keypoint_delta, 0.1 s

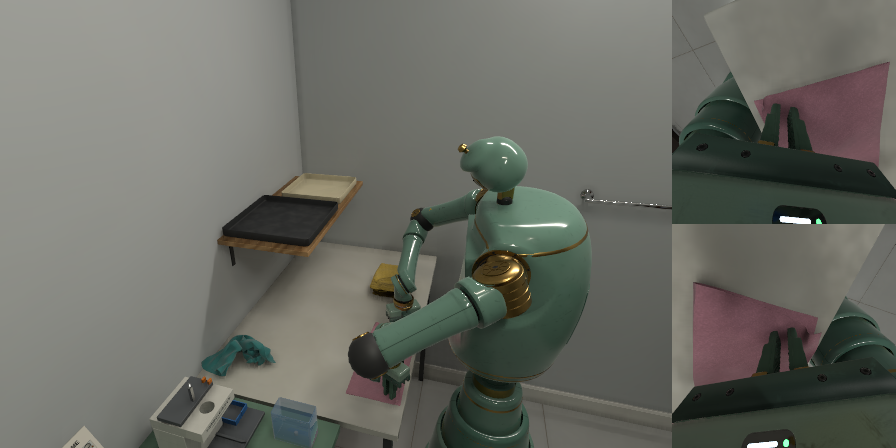R 204 992 1163, 2 100 0, 98 -2 21, 12. L 127 992 899, 1 100 -2, -67 2 74, 12. Base. Camera 1010, -1 43 90, 100 3 0

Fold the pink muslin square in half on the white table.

R501502501 L501503496 B500500500
